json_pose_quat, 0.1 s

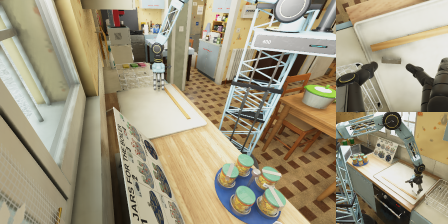R 97 -711 69, 0 0 -100, 87 49 0, 75, tips 0 -50 176, 30 124 158, 0 48 178, -30 125 157. Camera 1113 -154 589, -75 -34 -57, -43 90 2
{"arm": {"position": [0.097, -0.711, 0.069], "rotation": [0.000, 0.503, 0.864, 0.001], "gripper": 0.075, "thumb": [0.000, -0.050, 0.176], "index": [0.030, 0.124, 0.158], "middle": [0.000, 0.048, 0.178], "ring": [-0.030, 0.125, 0.157]}}

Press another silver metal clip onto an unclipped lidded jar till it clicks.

{"arm": {"position": [0.097, -0.711, 0.066], "gripper": 0.076, "thumb": [0.000, -0.051, 0.176], "index": [0.030, 0.125, 0.157], "middle": [0.000, 0.049, 0.178], "ring": [-0.030, 0.124, 0.158]}}
